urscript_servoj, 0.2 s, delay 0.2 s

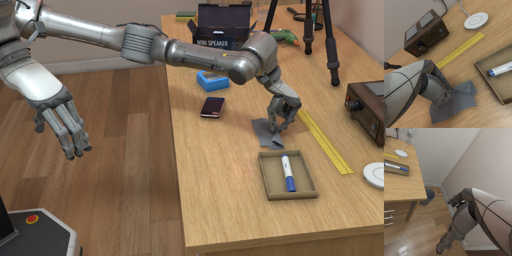R joints 108 37 -82 96 -105 79 -95, 595 53 247, 0 0 -100, 100 0 0, 104, tips 9 -10 133, 25 112 135, 7 113 135, -11 113 131. L joints 52 50 -30 51 43 -78 50, 746 596 28, -16 -19 -97, -64 -73 25, 0, tips 17 -43 133, 18 -60 134, 7 -48 68, -11 -46 60. Torso joints 606. Camera 1196 -265 656, -56 63 -54, 77 63 -6
servoj([1.8833, 0.6400, -1.4396, 1.6678, -1.8407, 1.3796, -1.6634]) # right
rq_move(0) # right
set_thumb([0.009, -0.010, 0.133]) # right
set_index([0.025, 0.112, 0.135]) # right
set_middle([0.007, 0.113, 0.135]) # right
set_ring([-0.011, 0.113, 0.131]) # right
servoj([0.8994, 0.8691, -0.5259, 0.8818, 0.7540, -1.3677, 0.8714]) # left
rq_move(255) # left
set_thumb([0.017, -0.043, 0.133]) # left
set_index([0.018, -0.060, 0.134]) # left
set_middle([0.007, -0.048, 0.068]) # left
set_ring([-0.011, -0.046, 0.060]) # left
set_torso([0.606])

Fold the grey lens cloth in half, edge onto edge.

servoj([0.8774, 0.8664, -0.5412, 0.8935, 0.6948, -1.2986, 0.9058]) # left
set_thumb([0.018, -0.053, 0.129]) # left
set_index([0.019, -0.050, 0.131]) # left
set_ring([-0.011, -0.045, 0.061]) # left
